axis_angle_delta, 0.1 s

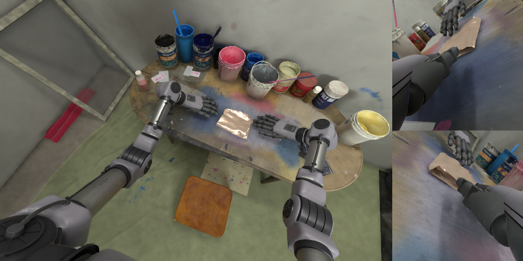R 638 -168 485, 6 24 -97, 23 94 25, 24, tips 56 104 74, 30 139 101, 5 147 109, -20 143 99, -44 122 85. L 607 189 485, 10 -23 -97, -37 89 -25, 25, tips 56 -104 74, 30 -141 100, 5 -146 110, -20 -144 98, -44 -122 85. Base. Camera 215 25 1197, 38 18 -91, 42 -91 0

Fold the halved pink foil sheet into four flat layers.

right position: 0.6 -0.4 2.3; rotation: -0.18 0.05 -0.98 0.8; gripper: 2.7; thumb: 0.1 0.0 0.0; index: 0.0 0.3 -0.4; middle: 0.0 0.3 -0.3; ring: 0.0 0.1 -0.1; little: 0.0 0.0 0.0
left position: 0.1 0.7 2.4; rotation: 0.23 0.05 0.97 0.5; gripper: 2.8; thumb: 0.0 0.1 0.0; index: 0.0 -0.2 -0.3; middle: 0.0 -0.5 -0.5; ring: 0.0 -0.1 -0.1; little: 0.0 0.0 0.0
base: 0.0 0.0 0.0
